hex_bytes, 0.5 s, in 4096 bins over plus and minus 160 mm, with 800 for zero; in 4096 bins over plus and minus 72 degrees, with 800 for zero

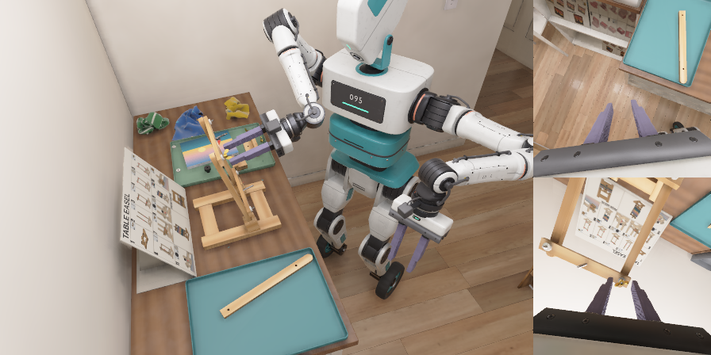R -159 673 815, -93 22 -28, 34 29 -89, 43. L 273 834 540, -18 97 -18, -70 0 72, 42. Base. Camera 1042, -6 69 72, 100 9 0

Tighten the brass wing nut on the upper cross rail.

7FF7FF7FB7FE80319FAAF800800800800800800AC4800800800
